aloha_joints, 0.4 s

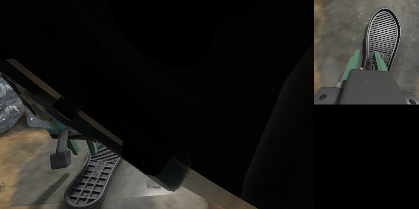R joints -31 5 -19 22 18 19 46, 484 365 61, 47 -4 -88, -9 -100 0, 32. Torso joints 169. Camera 102 279 368, 89 -20 -41, -17 -98 11
[-0.548, 0.080, -0.339, 0.379, 0.321, 0.336, 0.804, 0.40, 0.169]

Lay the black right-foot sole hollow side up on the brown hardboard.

[-0.563, 0.087, -0.351, 0.392, 0.338, 0.316, 0.828, 0.40, 0.169]
